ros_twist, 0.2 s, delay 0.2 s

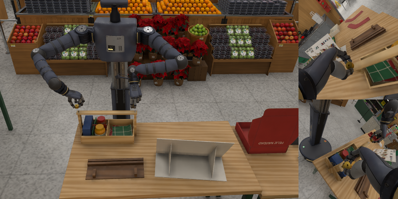R 454 -231 253, 0 1 -100, -45 89 0, 19, tips 13 28 124, 24 62 125, 6 63 124, -10 43 56, -22 42 51. L 443 130 253, 0 0 -100, -99 -16 0, 19, tips 16 -30 124, 24 -63 125, 6 -64 125, -10 -43 56, -22 -42 51. Base. Camera 1832 192 1231, -83 3 -56, 1 100 2

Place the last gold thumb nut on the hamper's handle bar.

right_twist: {linear: {x: 0.001, y: 0.006, z: -0.006}, angular: {x: -0.05, y: 0.00, z: 0.69}}
right_gripper: {position: 0.004}
right_thumb: {thumb_x: 0.000, thumb_y: 0.000, thumb_z: 0.000}
right_index: {index_x: 0.000, index_y: 0.000, index_z: 0.000}
right_middle: {middle_x: 0.000, middle_y: 0.000, middle_z: 0.000}
right_ring: {ring_x: 0.000, ring_y: 0.000, ring_z: 0.000}
right_little: {little_x: 0.000, little_y: 0.000, little_z: 0.000}
left_twist: {linear: {x: 0.009, y: 0.010, z: -0.010}, angular: {x: 0.00, y: 0.00, z: 0.34}}
left_gripper: {position: 0.004}
left_thumb: {thumb_x: 0.000, thumb_y: 0.000, thumb_z: 0.000}
left_index: {index_x: 0.000, index_y: 0.000, index_z: 0.000}
left_middle: {middle_x: 0.000, middle_y: 0.000, middle_z: 0.000}
left_ring: {ring_x: 0.000, ring_y: 0.000, ring_z: 0.000}
left_little: {little_x: 0.000, little_y: 0.000, little_z: 0.000}
cmd_vel: {linear: {x: 0.000, y: 0.000}, angular: {z: 0.00}}
